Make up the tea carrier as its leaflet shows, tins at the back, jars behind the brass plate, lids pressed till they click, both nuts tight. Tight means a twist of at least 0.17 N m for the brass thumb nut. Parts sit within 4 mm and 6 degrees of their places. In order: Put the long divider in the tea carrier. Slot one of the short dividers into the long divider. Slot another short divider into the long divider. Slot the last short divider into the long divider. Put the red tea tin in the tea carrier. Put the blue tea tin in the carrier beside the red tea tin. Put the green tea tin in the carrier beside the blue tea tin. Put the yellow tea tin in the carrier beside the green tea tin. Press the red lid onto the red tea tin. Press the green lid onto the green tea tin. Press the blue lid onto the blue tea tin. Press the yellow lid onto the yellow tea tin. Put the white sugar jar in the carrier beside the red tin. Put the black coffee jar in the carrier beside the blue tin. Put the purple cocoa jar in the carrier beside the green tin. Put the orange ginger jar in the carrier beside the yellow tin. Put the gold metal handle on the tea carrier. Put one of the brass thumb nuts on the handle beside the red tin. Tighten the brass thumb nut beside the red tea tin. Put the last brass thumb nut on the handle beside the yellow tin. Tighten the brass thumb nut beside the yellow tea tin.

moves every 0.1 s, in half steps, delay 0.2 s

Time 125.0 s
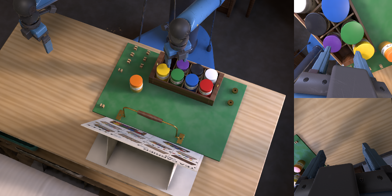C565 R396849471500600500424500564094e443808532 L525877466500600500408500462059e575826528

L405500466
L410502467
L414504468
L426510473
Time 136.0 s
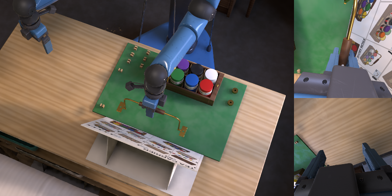C565 R395849471500600500424500564094e443808532 L503866409494599486462485409023e547813484

L565480584
L566494588
L566498590
L566500590
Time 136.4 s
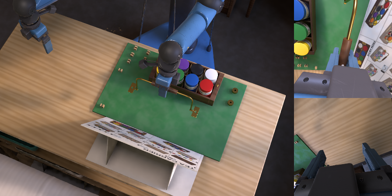C565 R396849471500600500424500564094e443808532 L516858426494599486462485409023e556821499

L566502590
L563502586
L559502577
L543506559
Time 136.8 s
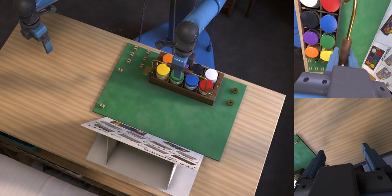C565 R396849471500600500424500564094e443808532 L530858446494599487462485409023e568825518

L527508538
L513506517
hold
hold
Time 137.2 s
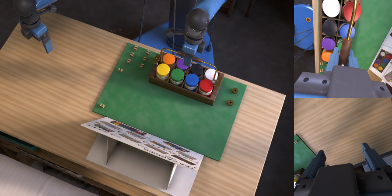C565 R396849471500600500424500564094e443808532 L538859458494599487462486409023e576825533

hold
L502510501
L503522503
L503526503
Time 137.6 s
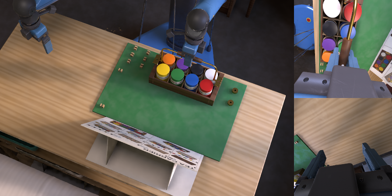C565 R396849471500600500424500564094e443808532 L538860457495599487462486409023e576825533

L502522501
L500520500
L500518500
L500518500498500501500
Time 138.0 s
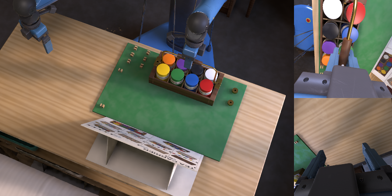C565 R396849471500600500424500564094e443808532 L539866458495599487462486409023e577825535

L500518500
L500510500
hold
hold
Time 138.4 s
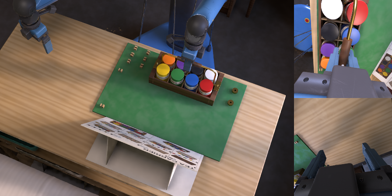C565 R396849471500600500424500564094e443808532 L538870458494599486462485409023e577825536

L502502499
L500506500500500500514
L500506500500500500513
hold
hold
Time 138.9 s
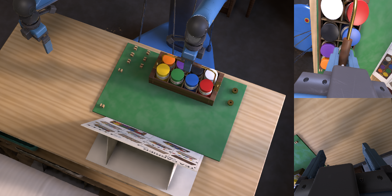C565 R396849471500600500424500564094e443808532 L538871458494599486462485409023e577825536

hold
hold
hold
L501498502
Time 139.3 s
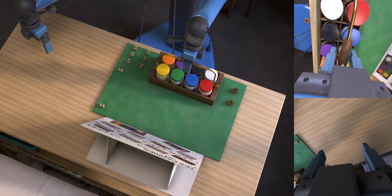C565 R396849471500600500424500564094e443808532 L539871458494599486462485409036e577825536

hold
hold
hold
L502482499
L504462499
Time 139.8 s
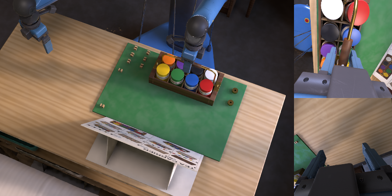C565 R396849471500600500424500564094e443808532 L539871458494599486462485409036e578825536

L512446492
L527440484502500501500
L548454472
L568474462503500503500
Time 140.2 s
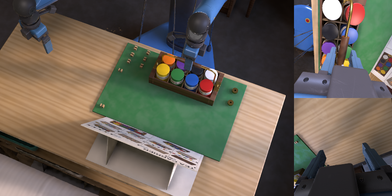C565 R396849471500600500424500564094e443808532 L540864457494599486462485409036e577825535

L581490455503500503500
L584498452503500503500
L586500451503500503500
L587504453503500503500
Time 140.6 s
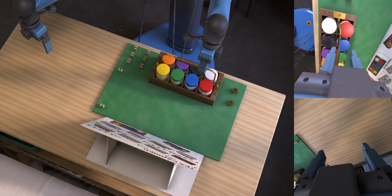C565 R396849471500600500424500564094e443808532 L554857449491599488462486408036e572826530

L583516454505500503500
L577532456507502502500
L567554463509502502500
L552572471509500502500
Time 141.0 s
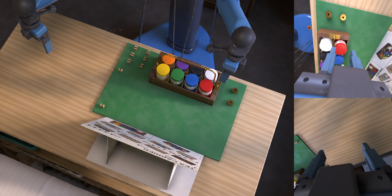C565 R396849471500600500424500564094e443808532 L573858439488599492463487408036e572826519

L532586481509500502500
L516594491511500501500
L506592498511500501500
L500584500508502500500
